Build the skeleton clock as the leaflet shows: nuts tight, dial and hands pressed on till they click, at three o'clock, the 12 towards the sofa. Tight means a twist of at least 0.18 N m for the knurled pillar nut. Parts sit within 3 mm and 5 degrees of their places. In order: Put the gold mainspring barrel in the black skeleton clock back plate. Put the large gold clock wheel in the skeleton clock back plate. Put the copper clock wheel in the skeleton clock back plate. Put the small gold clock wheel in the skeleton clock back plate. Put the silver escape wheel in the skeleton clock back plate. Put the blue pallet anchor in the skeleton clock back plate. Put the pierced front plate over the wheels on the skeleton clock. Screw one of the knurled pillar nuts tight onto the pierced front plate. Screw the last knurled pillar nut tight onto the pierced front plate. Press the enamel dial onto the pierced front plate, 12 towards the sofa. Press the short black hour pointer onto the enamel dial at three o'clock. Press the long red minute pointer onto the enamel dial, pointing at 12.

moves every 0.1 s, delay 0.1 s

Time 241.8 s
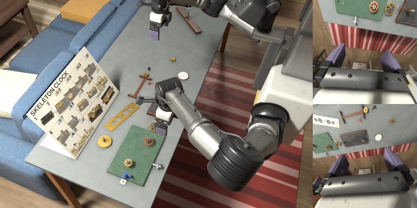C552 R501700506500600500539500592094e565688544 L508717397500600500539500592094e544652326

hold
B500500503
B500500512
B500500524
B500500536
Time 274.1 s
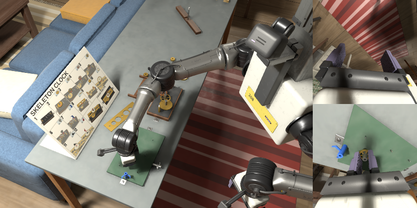C552 R468775385500600500471500596020e505720458 L565717326500600500464500593094e639652299

hold
hold
hold
hold
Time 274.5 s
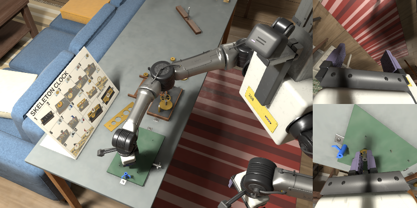C552 R468775385500600500470500595011e505720458 L565717326500600500464500593094e639652299

R500499500
R500496500500500500496
R500493500
R500488500
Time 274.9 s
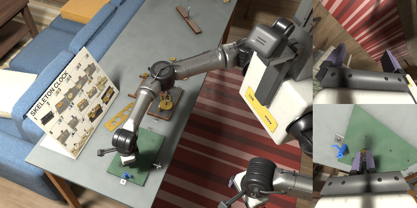C552 R468774385500600500470500595011e505719458 L565717326500600500464500593094e639652299

R500485500
R500485500
R500489500
R500493500
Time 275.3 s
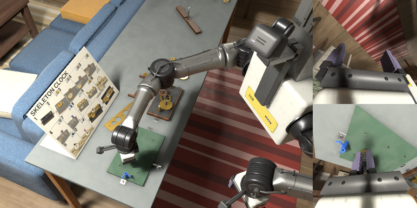C552 R468769385500600500470500595011e504716459 L565717326500600500464500593094e639652299

hold
hold
hold
R504498509
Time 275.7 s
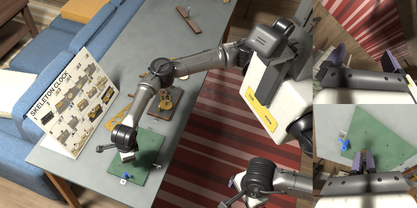C552 R468768385500600500470500595011e504715459 L565717326500600500464500593094e639652299

R509496520
R515492536
R521489547
R525487555
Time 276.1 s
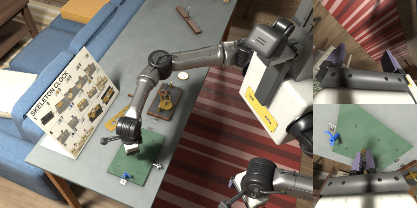C552 R474765399499600500470500595011e501714476 L565717326500600500464500593094e640652299

R527486559
R528485561
R528485562
R528485562500500499500
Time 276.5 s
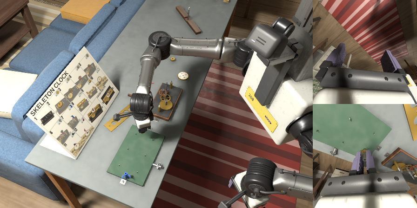C552 R486759424499600500470500595011e503711504 L565717326500600500464500593094e640652299

R528485561e520490563 Le501500500
R528485561
R528486561
R528486562
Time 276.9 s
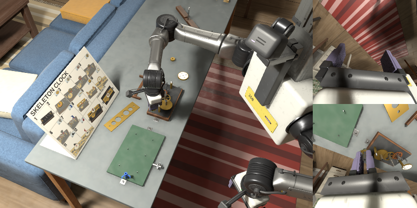C552 R499752452500600499470501595011e513708530 L565717326500600500464500593094e640652299

R529486562
R529490561
R527498559
R521516547
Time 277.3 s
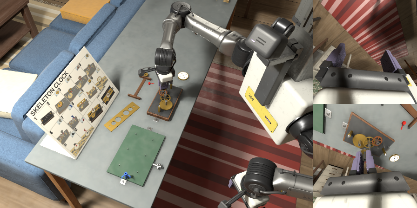C552 R509749474500600499470501595011e532707553 L565717326500600500464500593094e640652299

R515531533
R508533517
R503525507
R500513502
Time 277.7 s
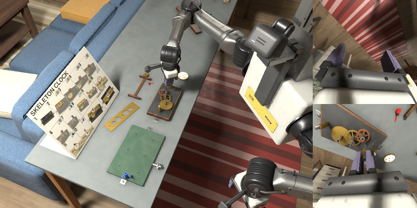C552 R513761483500600500470501595011e541711560 L565717326500600500464500593094e640652299

hold
hold
hold
R500502499
R499505499499499499500
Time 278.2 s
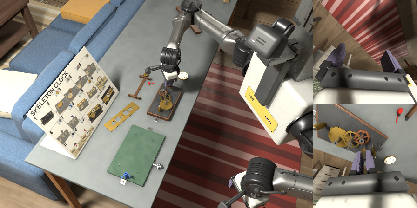C552 R513762484500600500470500595011e541711560 L565717326500600500464500593094e639652299

R500507500
R500508500
R500510500
R500513500
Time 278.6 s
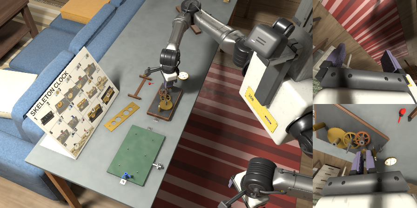C552 R513766483501600499469501595011e541712560 L565717326500600500464500593094e640652299

R500514500
R500514500
R500511500
R500507500
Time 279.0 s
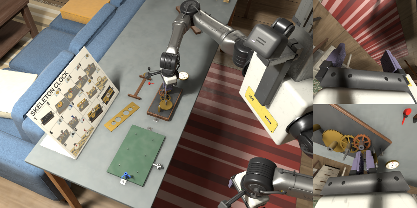C552 R513771483501600499469501595011e541713560 L565717326500600500464500593094e640652299

hold
hold
R500501500500500500514
R500501500500500500505
hold
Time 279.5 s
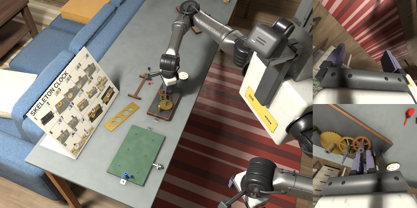C552 R513772483501600499469501595011e541713560 L565717326500600500464500593094e639652299

hold
R500499500
R500490500
R500480499
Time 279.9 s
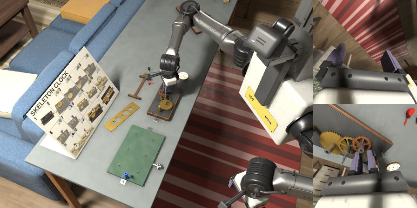C552 R513771483501600499469502595016e541713560 L565717326500600500464500593094e640652299

R499468494500503501500e496490498
R499461485500506502500e487488493
R497467467500508503500
R497480450499511504500
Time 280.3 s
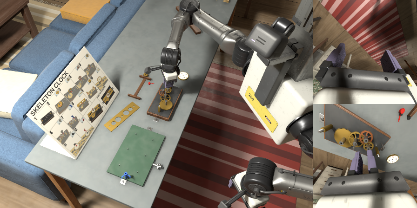C552 R512757477498600499476501597016e536709556 L565717326500600500464500593094e639652299

R497495440499512504500
R497506438499513504500
R497511438500513504500e455503441
R497512438500513504500e460501437
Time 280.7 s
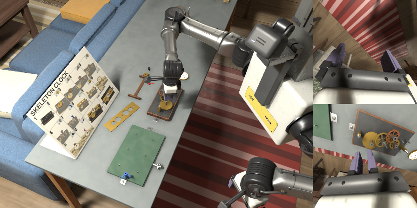C552 R511757452492600499494500600016e516710534 L565717326500600500464500593094e639652299

R496512438500512505500
R496512438500512505500
R497512438500513505500
R497512438500513504500
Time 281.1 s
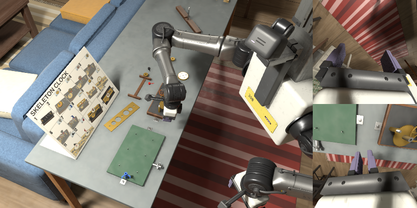C552 R510762426485599502513500599016e504712505 L565717326500600500464500593094e640652299

R497512438500512504500
R496513439501512505500
R496513439501513505500
R497514441501512504500
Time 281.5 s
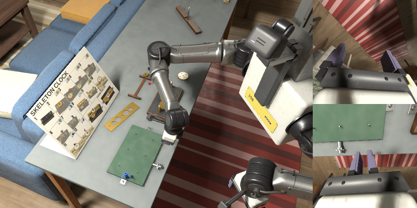C552 R509767400480598507531500595016e501715476 L565717326500600500464500593094e640652299

R497517448501511504500
R497520458501510504500
R498520474501507503500
R499518487
